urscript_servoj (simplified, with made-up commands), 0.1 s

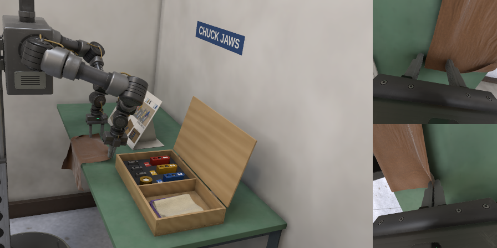R joints 74 20 -119 98 -50 -8 -105, 404 -119 34, -14 18 -97, 99 0 -14, 2. L joints 74 22 -123 102 -54 -23 -102, 399 179 14, 0 0 -100, -100 0 0, 50. Torso joints 923. Base. Camera -55 -1774 880, 43 83 -35, 90 -42 12
right: servoj([1.2987, 0.3521, -2.0695, 1.7073, -0.8705, -0.1470, -1.8399])
right: rq_move(251)
left: servoj([1.2859, 0.3758, -2.1493, 1.7872, -0.9420, -0.4006, -1.7787])
left: rq_move(138)
set_torso([0.923])
set_base([0.000, 0.000, 0.0000])

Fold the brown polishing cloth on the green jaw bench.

right: servoj([1.2992, 0.3523, -2.0693, 1.7097, -0.8709, -0.1492, -1.8383])
right: rq_move(255)
left: servoj([1.2864, 0.3936, -2.1536, 1.8012, -0.9338, -0.4154, -1.7881])
left: rq_move(139)
set_base([0.000, 0.000, -0.0001])
